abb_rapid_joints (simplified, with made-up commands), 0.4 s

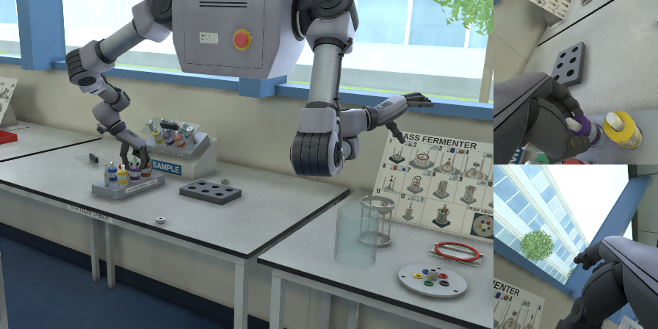R joints -39 7 126 -97 -50 100, 323 -378 1152, 61 -61 -50, 35 -35 87, 96, tips 15 -12 123, 26 105 124, 5 106 125, -16 106 122, -40 102 103. L joints -19 61 76 107 -65 -99, 271 553 887, 0 0 -100, -38 92 0, 26, tips 15 -25 124, 22 -67 125, 5 -66 125, -12 -43 56, -28 -40 50. Torso joints 609. Base. Camera -1190 -620 1425, 86 43 -27, 45 -89 3
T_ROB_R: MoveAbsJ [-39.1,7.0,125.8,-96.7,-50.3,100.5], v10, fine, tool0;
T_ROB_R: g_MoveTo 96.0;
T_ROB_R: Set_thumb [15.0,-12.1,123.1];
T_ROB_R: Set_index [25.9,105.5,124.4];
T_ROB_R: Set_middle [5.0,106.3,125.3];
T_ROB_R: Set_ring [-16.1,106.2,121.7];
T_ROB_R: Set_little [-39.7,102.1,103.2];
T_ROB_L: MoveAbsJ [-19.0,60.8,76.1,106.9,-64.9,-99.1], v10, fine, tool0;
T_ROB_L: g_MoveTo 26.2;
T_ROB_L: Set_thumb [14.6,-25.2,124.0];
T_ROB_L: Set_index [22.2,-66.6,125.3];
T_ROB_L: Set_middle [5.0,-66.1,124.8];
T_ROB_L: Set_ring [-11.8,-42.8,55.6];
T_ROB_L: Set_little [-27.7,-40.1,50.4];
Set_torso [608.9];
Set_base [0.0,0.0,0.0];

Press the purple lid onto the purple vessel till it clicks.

T_ROB_R: Set_thumb [15.0,-11.9,123.1];
T_ROB_R: Set_index [25.9,105.4,124.4];
T_ROB_R: Set_middle [5.0,106.2,125.3];
T_ROB_R: Set_ring [-16.1,106.2,121.8];
T_ROB_R: Set_little [-39.7,102.0,103.2];
T_ROB_L: MoveAbsJ [-19.1,60.8,76.3,106.8,-64.8,-98.8], v10, fine, tool0;
T_ROB_L: g_MoveTo 28.6;
T_ROB_L: Set_thumb [14.7,-23.9,124.1];
T_ROB_L: Set_index [22.3,-68.0,125.4];
T_ROB_L: Set_middle [5.0,-67.5,125.1];
T_ROB_L: Set_ring [-11.7,-42.8,55.6];
T_ROB_L: Set_little [-27.4,-39.8,50.9];
